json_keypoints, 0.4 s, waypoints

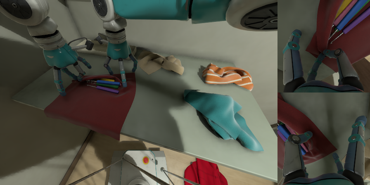R 470 70 798, 0 0 -100, 21 -98 0, 79, tips 0 -46 123, 92 0 112, 0 46 123, -95 0 110. L 414 236 807, 0 0 -100, -27 -96 0, 0, tips 0 7 121, 75 0 122, 0 -4 119, -76 0 122. Base. Head 0 52. Camera 152 0 1055, 61 0 -79, 0 -100 0
{"right": {"points": [469.6, 70.3, 917.6, 459.2, 118.7, 797.5, 480.0, 21.5, 797.7], "thumb": [0.0, -46.3, 123.1], "index": [91.9, 0.0, 112.3], "middle": [0.0, 46.5, 123.3], "ring": [-94.5, 0.0, 110.1]}, "left": {"points": [414.1, 235.4, 926.6, 411.7, 226.0, 806.6, 417.0, 245.3, 806.6], "thumb": [0.0, 7.4, 120.6], "index": [75.2, 0.0, 121.7], "middle": [0.0, -4.0, 119.2], "ring": [-75.7, 0.0, 121.8]}, "base": [0.0, 0.0, 0.000], "head": [0.000, 0.908]}

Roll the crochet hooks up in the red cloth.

{"right": {"points": [468.9, 67.1, 918.5, 457.6, 115.6, 798.4, 479.9, 18.5, 798.5], "thumb": [0.0, -46.5, 123.1], "index": [95.8, 0.0, 108.3], "middle": [0.0, 47.2, 123.4], "ring": [-96.9, 0.0, 107.9]}, "left": {"points": [414.1, 235.5, 926.6, 411.7, 226.1, 806.6, 417.0, 245.3, 806.6], "thumb": [0.0, -13.8, 103.3], "index": [74.8, 0.0, 121.8], "middle": [0.0, 24.4, 91.4], "ring": [-75.6, 0.0, 121.9]}, "head": [-0.002, 0.908]}
